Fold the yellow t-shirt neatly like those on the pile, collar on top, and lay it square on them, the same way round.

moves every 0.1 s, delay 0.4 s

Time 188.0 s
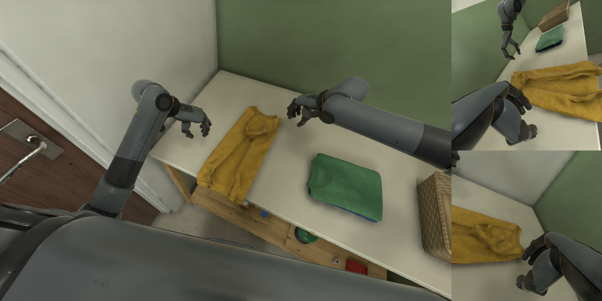C557 R569625366498600503457497590031t517523624i526570625m506570625r485570621e620560269 L476627351501600500406501467030t517477623i526430625m506430625r485430621e423614270 E511557

R456508509
R455509510
R457510510
R469511507
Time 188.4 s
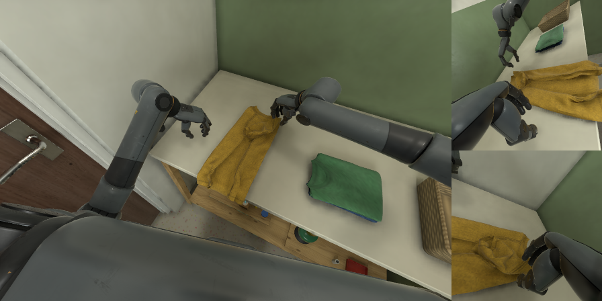C557 R552628370498600502457497590027t517526623i526569624m506569625r485570621e613566277 L476627351501600500406501467030t517477623i526430625m506430625r485430621e423614269 E511557

R482512504
R489513502
R490514501
R494515501
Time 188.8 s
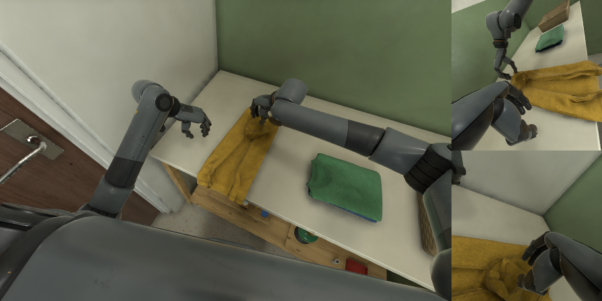C557 R532632374498600502457497590027t517525623i526569624m506569625r485569621e600571286 L476627351501600500406501467030t517477623i526430625m506430625r485430621e423614269 E511557

R497516501
R499516501
R501515500
R501509499
